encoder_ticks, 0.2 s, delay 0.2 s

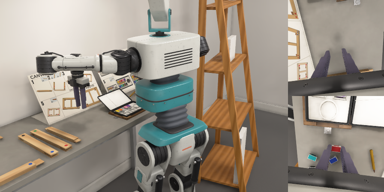R joints 60 36 -71 101 -114 95 -41, 446 -155 39, 1 0 -100, 98 20 1, 29. L joints 98 66 -108 116 -91 79 -25, 399 301 107, 0 0 -100, -97 -25 0, 38. Torso joints 401. Base. Camera -1095 903 745, 77 -53 -35, -58 -82 -4
2731,2454,1242,3199,755,3125,1576,29,3168,2795,824,3371,1008,2952,1762,38,401,0,0,2048

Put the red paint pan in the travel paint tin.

2761,2320,1221,3198,754,3183,1689,24,3168,2795,824,3371,1008,2952,1762,38,401,0,0,2048
